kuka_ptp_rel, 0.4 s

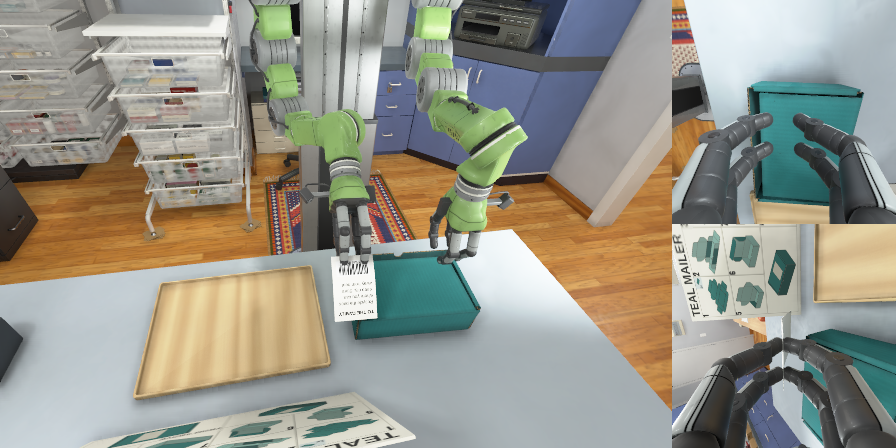R joints -18 -13 36 90 1 -72 -140, 625 -90 1058, 82 -2 -57, -57 0 -82, 0, tips 19 -6 145, 18 5 145, -18 4 145, -18 -7 145. L joints -9 16 55 33 49 -133 -123, 588 115 1018, -4 0 -100, 100 -1 -4, 20, tips 18 17 147, 18 -20 147, -18 -20 147, -18 20 147. Torso joints 831. Base. Camera 1031 -207 1500, -74 15 -65, 15 99 5

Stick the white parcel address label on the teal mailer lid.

R: PTP_REL {A1 -13.74, A2 2.98, A3 -0.13, A4 -3.73, A5 -9.20, A6 -5.90, A7 15.59}
L: PTP_REL {A1 1.96, A2 18.45, A3 -16.87, A4 -6.56, A5 -6.27, A6 9.48, A7 -8.44}
L: GRIP(8.3)
L: SET_thumb({thumb_x 0.0, thumb_y -0.7, thumb_z 0.2})
L: SET_index({index_x 0.0, index_y 2.2, index_z 0.1})
L: SET_middle({middle_x 0.0, middle_y 1.9, middle_z 0.1})
L: SET_ring({ring_x 0.0, ring_y -1.9, ring_z 0.1})
